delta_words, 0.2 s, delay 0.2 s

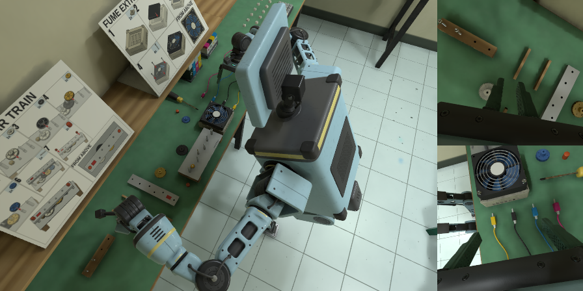R 54 988 877, -23 86 -45, -90 -1 44, 110. L -342 979 223, -36 93 7, 17 -1 98, 24. Base. Camera 1892, 0 88 48, 100 0 0

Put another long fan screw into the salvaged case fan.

R right 0 L left 46 down 13 near 78 ccw 7 B500500500
